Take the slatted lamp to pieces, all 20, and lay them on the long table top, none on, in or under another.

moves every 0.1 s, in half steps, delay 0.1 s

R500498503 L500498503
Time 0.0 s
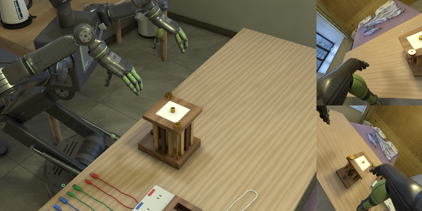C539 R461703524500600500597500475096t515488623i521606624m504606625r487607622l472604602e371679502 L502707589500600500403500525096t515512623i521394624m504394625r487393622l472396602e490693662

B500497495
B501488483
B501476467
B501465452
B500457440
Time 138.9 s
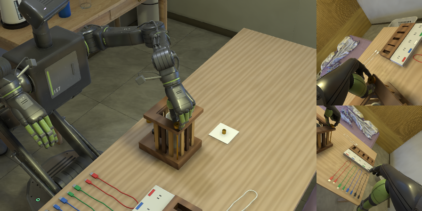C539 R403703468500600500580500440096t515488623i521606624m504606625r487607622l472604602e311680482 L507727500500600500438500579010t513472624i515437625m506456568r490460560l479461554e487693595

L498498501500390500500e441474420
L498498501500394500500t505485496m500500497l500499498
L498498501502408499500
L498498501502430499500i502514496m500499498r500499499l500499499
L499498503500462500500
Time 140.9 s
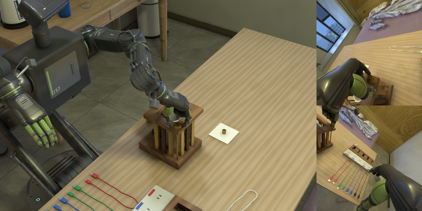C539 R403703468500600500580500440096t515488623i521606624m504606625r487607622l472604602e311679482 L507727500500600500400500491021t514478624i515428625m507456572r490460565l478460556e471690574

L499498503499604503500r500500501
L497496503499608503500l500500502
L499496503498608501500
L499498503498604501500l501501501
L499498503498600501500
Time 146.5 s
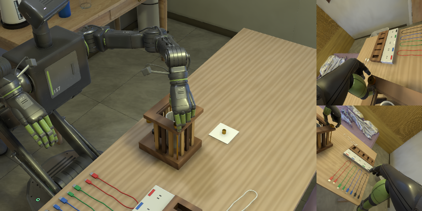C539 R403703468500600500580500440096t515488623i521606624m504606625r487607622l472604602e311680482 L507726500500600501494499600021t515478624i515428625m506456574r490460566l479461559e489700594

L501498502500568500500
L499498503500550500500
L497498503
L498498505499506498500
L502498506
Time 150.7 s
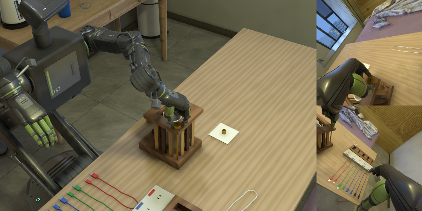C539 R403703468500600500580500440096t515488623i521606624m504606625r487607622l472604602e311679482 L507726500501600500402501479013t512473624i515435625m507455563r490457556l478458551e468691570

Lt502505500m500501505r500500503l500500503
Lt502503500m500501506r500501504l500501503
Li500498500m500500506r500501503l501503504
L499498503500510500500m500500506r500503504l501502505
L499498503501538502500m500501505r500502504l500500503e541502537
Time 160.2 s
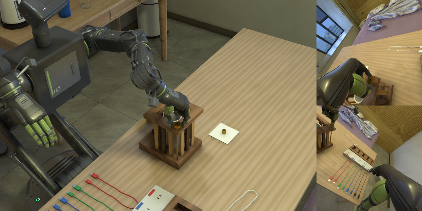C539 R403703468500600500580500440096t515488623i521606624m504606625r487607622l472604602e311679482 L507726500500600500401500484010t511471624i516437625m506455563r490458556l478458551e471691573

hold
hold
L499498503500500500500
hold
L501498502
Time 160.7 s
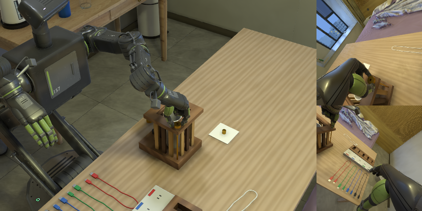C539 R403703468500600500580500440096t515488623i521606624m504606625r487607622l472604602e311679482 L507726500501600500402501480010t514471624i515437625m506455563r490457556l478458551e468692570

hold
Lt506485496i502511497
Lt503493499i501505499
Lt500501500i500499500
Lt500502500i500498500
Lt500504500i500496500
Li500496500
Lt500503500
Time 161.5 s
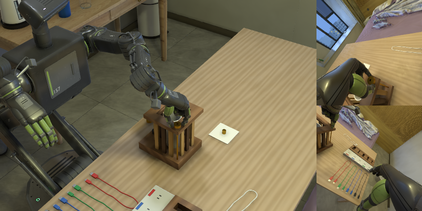C539 R403703468500600500580500440096t515488623i521606624m504606625r487607622l472604602e311679482 L507726500501600500402501479014t513474624i515434625m506455563r490457556l478458551e468692570

Lt501502500i500498500m500501505r500501502l501502502
Lt501502500i499498500m500501506r500502506l501503503
L499498503500508500500m500500506r500501504l500502505
L499498503501522502500t501501500i500498500m500500506r500501503
L499496503501538502500m500500502r500500502l500500502
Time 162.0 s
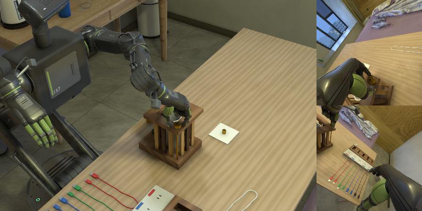C539 R403703468500600500580500440096t515488623i521606624m504606625r487607622l472604602e311679482 L507726500501600500402501482019t514477624i515430625m506456568r490459561l479461554e469692571

L502496504500552500500m500500502l501500502
L502498504498572501500m500500502r500500502
L499498503498590501500r500500502l500500502e556506574
L499498503500602500500m500500502r500500502l500500502
L497498503500606500500m500500502r500500502
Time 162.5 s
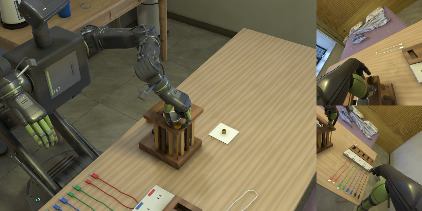C539 R403703468500600500580500440096t515488623i521606624m504606625r487607622l472604602e311680483 L507726500500600500407500538020t515478624i515429625m506456573r490459564l479461558e481692586

L499498503499602503500
L501498502499598503500r500501501
L501498502498596501500e509528501
L501498502498594501500
L499496503498590501500
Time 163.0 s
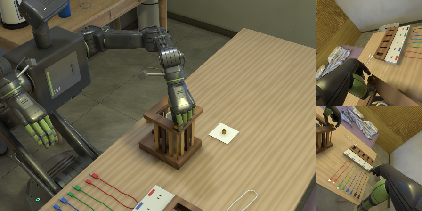C539 R403703468500600500580500440096t515488623i521606624m504606625r487607622l472604602e311680482 L507726500500600501476499597020t515478624i515429625m507456574r490460566l479461559e489700594

L499500503500578500500
L499498503499562498500
L499498503499536498500
L500498504
L500498506500502500500
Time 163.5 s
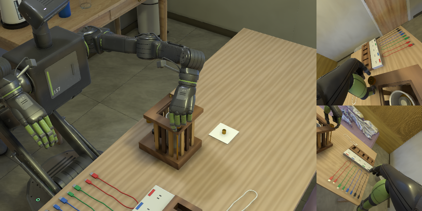C539 R403703468500600500580500440096t515488623i521606624m504606625r487607622l472604602e311680482 L507726500500600500537500593020t515478624i515429625m507456574r490460566l479461559e481701581

Lt500496500i500503500
hold
Lt500496500i500503500
Lt500496500i500503500
Li500503500
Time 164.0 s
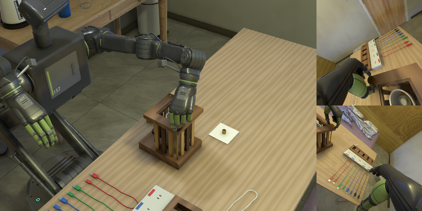C539 R403703468500600500580500440096t515488623i521606624m504606625r487607622l472604602e311680482 L507726500500600500538500593015t515474624i515431625m507456574r490460566l479461559e481701581

Lt500497500i500503500
Lt500501500i500503500
Li500503500
L501498502500496500500i500503500
L501498502500474500500t500494499i500503499m500500499
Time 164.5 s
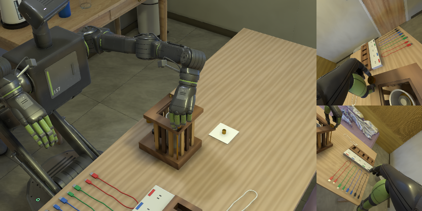C539 R403703468500600500580500440096t515488623i521606624m504606625r487607622l472604602e311680482 L507726500500600500537500593012t515473624i515435625m507456574r490460566l479461559e481701581

L500498504500450500500t501488497i501509497m500500497r500500497l500499498
L500498504500430500500t502483496i502513496l501500497e536500565
L499498503498416501500m500500497r500500497l501499497
L499496503498408501500i502514496m500500497r500500497l501499498
L498496501500404500500m500500497r500500497l500500498
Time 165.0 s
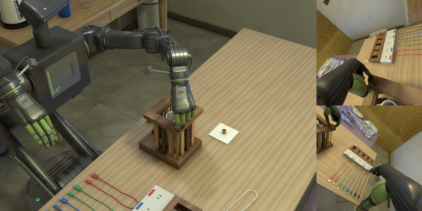C539 R403703468500600500580500440096t515488623i521606624m504606625r487607622l472604602e311680482 L507726500500600500481500598009t515470624i516436625m507456571r490460563l479460556e489701594

L498498501500402500500m500500497r500500497l500500498
L498498501498400501500m500500497r500500497l500500498e472462468
L498498501498398501500
L498498501500398500500m500500497r500499498l500499498
L498498501500404500500
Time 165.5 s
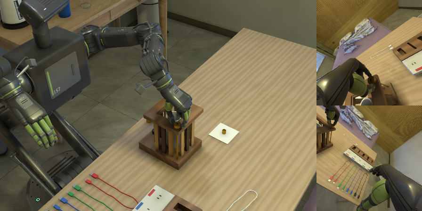C539 R403703468500600500580500440096t515488623i521606624m504606625r487607622l472604602e311680482 L507726500500600500410500544009t514471624i516437625m507456566r490460559l479460553e484692589

L499498503500412500500t504485496i502513496m500500497r500499498l500499498
L499496503502430499500
L500494500503450501500
L500494500501472502500m500499499r499498499
L499494503
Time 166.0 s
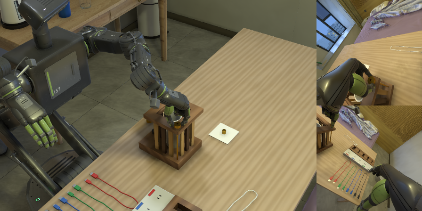C539 R403703468500600500580500440096t515488623i521606624m504606625r487607622l472604602e311680483 L507726500500600501402500481009t513471624i516437625m507456563r490459556l478459551e469692571

hold
hold
L499498503500500500500t505484495i501512496
hold
hold
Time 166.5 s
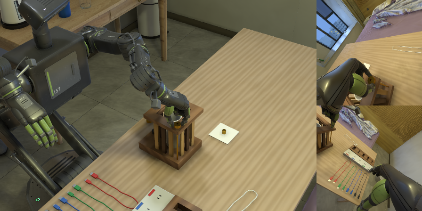C539 R403703468500600500580500440096t515488623i521606624m504606625r487607622l472604602e311680483 L507726500501600501402501480010t514471624i516437625m507455563r490457556l478459551e468692570

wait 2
Lt503492498i501506498
Lt500499500i500500501
Lt500502500i500498500
Lt500504500i500496500
Lt501506500i500494500m500500502r500501502l500501501
Li500495500m500501507r501503503l501503503
Lt501503500m500502508r500502506l501502505
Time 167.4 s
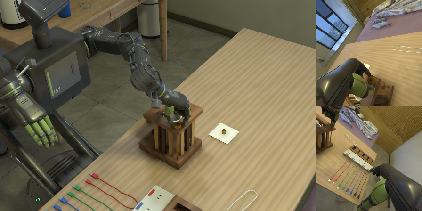C539 R403703468500600500580500440096t515488623i521606624m504606625r487607622l472604602e311680483 L507726500500600500402501480017t514475624i515432625m507455563r490458556l478459551e468692570

Li500499500m499501507r500501504
L499498503500508500500m499500505r500500503
L499498503498520501500m500500502r500500502l500500502
L501498502498536501500m500500502r500500502
L501498502500550500500r500500502l500500502
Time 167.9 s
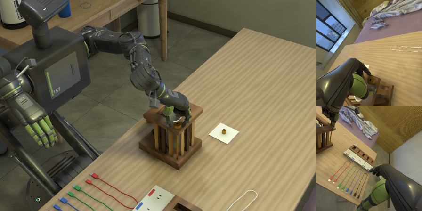C539 R403703468500600500580500440096t515488623i521606624m504606625r487607622l472604602e311680483 L507726500500600500401500486020t515478624i515429625m506457573r490460562l479461556e470692572

L500498504500568500500r500500502l500500502
L500498504501588502500r500500502e559506575
L500498504499602503500r500500502
L499498503498604501500
L499500503498602501500
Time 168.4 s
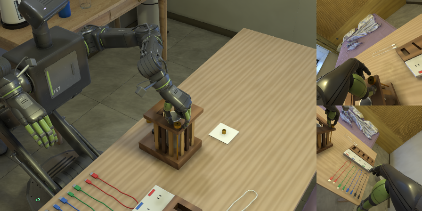C539 R403703468500600500580500440096t515488623i521606624m504606625r487607622l472604602e311679482 L507726500500600501416499554020t515478624i515429625m506457574r490460566l478461559e484693589

L500498500498600501500
L501498502498596501500
L501498502498594501500
L501498502500590500500
L499498503500578500500
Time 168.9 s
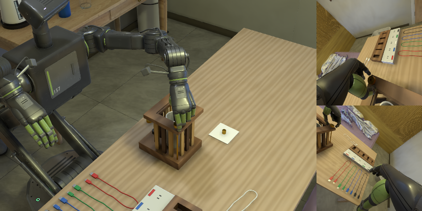C539 R403703468500600500580500440096t515488623i521606624m504606625r487607622l472604602e311680482 L507726500500600500490500600020t515478624i515429625m506457574r490460566l478461559e489702593

L499498503500564500500
L500496504497540499500
hold
L502500506500502500500
L502500504t500496500i500503500
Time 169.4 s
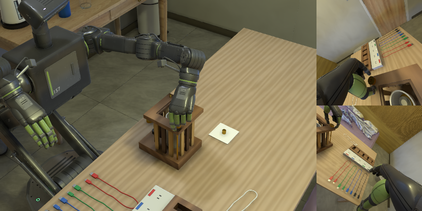C539 R403703468500600500580500440096t515488623i521606624m504606625r487607622l472604602e311680482 L507726500500600499537500593020t515478624i515429625m506457574r490460566l478461559e482701582

Lt500495500i500505500
Lt500495500
Lt500496500i500505500
Lt500496500i500505500
Lt500501500i500505500
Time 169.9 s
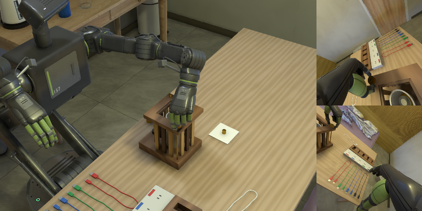C539 R403703468500600500580500440096t515488623i521606624m504606625r487607622l472604602e311680482 L507726500500600500537500593013t515473624i515434625m506457574r490460566l478461559e481701581

Lt500496499i500504499
Lt501490497i501510497m500499498r500500498l500500498
Lt501483495i502514495m500500497r500500497l501500497
L500498504500482500500i503514495m500500497
L499496503500458500500t502486497i502514496m500500497r500500497l501499497e535508553
L500496504500434500500t502491498i501508498m500500497r500500497
